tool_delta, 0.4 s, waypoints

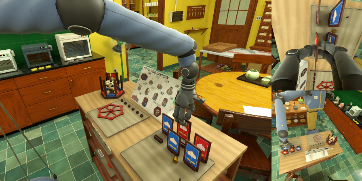R 217 503 636, 0 100 -2, -80 -1 -59, 0, tips 0 -11 176, 15 11 178, -15 11 177. Base. Camera 679, -2 45 89, 100 5 0

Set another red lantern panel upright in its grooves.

R484501386500501495501t500520490i500484493m500486493 B500500500
